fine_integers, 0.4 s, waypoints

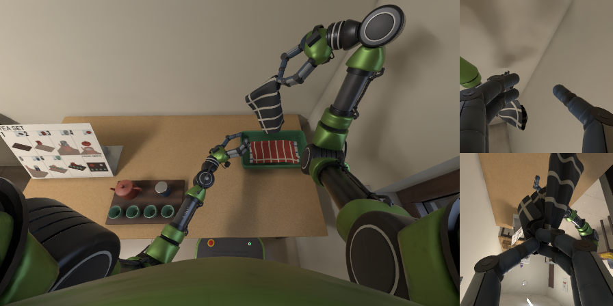R 559 -140 1294, -14 65 -74, -91 -38 -16, 0, tips 0 -4 140, 12 8 144, -12 7 144. L 519 -41 1019, 52 -81 26, 84 43 -33, 45, tips 0 31 145, 12 -31 147, -12 -31 147. Base. Camera 99 1 1655, 48 1 -88, 2 -100 0
55886,-14014,129380,-21475,13447,6745,0,0,-436,14026,1151,781,14427,-1152,727,14396,51866,-4051,101941,4453,13303,-11408,4522,0,3135,14532,1152,-3096,14661,-1151,-3098,14652,0,0,0

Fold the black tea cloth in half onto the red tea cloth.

55223,-14047,130877,-21484,13441,6767,0,0,1351,12947,1152,-984,13544,-1152,-902,13587,52381,-4201,103235,5591,13426,-13446,4487,0,3141,14527,1152,-2996,14661,-1151,-2998,14652,-6,22,3
